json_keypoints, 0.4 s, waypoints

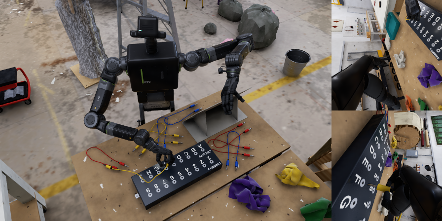R 502 43 123, 73 14 -66, -17 99 3, 3, tips 15 34 106, 18 58 108, 6 45 63, -10 43 56, -22 42 51. L 368 387 444, 57 42 -71, -59 81 0, 96, tips 15 12 123, 21 -106 124, 4 -106 125, -13 -107 122, -28 -104 102. Base. Camera 1126 18 1365, -64 3 -77, 7 100 -3
{"right": {"points": [413.6, 25.6, 202.9, 503.6, 31.4, 123.0, 499.8, 53.8, 123.5], "thumb": [15.3, 33.9, 106.0], "index": [18.4, 57.8, 107.7], "middle": [6.2, 45.3, 62.6], "ring": [-10.0, 43.1, 56.1], "little": [-22.0, 41.8, 50.6]}, "left": {"points": [299.5, 336.9, 528.7, 334.3, 433.7, 444.0, 402.4, 339.8, 444.0], "thumb": [15.0, 12.0, 123.1], "index": [21.1, -105.7, 124.2], "middle": [4.0, -106.2, 125.3], "ring": [-12.5, -106.9, 121.5], "little": [-28.1, -104.4, 102.2]}, "base": [0.0, 0.0, 0.000]}

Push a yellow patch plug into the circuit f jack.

{"right": {"points": [410.9, 20.6, 185.6, 504.3, 32.6, 110.5, 500.9, 52.2, 112.1], "thumb": [17.5, 49.8, 97.0], "index": [22.0, 41.0, 97.5], "middle": [6.2, 45.4, 62.5], "ring": [-10.1, 43.3, 56.0], "little": [-21.6, 41.8, 50.5]}, "left": {"points": [298.9, 336.2, 528.9, 333.8, 433.2, 444.4, 401.9, 339.2, 444.4], "thumb": [15.0, 11.9, 123.1]}, "base": [0.1, 0.0, 0.000]}
